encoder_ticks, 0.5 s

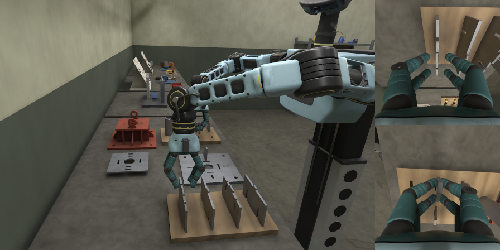R joints 82 70 -98 111 91 -68 35, 432 -263 74, 1 22 -98, 100 5 2, 0, tips 19 -6 130, 19 10 130, -19 8 130, -19 -8 130. L joints 104 30 -122 70 100 -78 36, 577 261 125, 0 21 -98, -100 0 0, 28, tips 19 22 131, 19 -22 131, -19 -22 131, -19 22 131. Torso joints 738. Base. Camera 659 820 498, -14 -93 -35, -99 14 3
2977,2847,938,3306,3088,1273,2450,0,19,-6,130,19,10,130,-19,8,130,-19,-8,130,3228,2392,659,2846,3188,1162,2454,28,19,22,131,19,-22,131,-19,-22,131,-19,22,131,738,0,0,2048

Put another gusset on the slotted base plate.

3055,2689,938,3342,3063,1177,2198,0,18,15,118,19,-21,111,-19,-23,109,-19,21,110,3229,2393,659,2847,3188,1161,2454,29,19,22,131,19,-23,132,-19,-23,132,-19,22,132,737,0,0,2048
